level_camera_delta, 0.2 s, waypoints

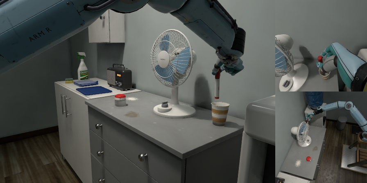R 312 101 817, -22 66 72, 88 -19 44, 3, tips 15 33 123, 16 59 125, 7 45 63, -10 43 56, -22 42 50. Camera 477, 0 22 98, 100 1 0

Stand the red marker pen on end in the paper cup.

R542506511494518520497t503524491i505475488m500500500r500500500l501499501
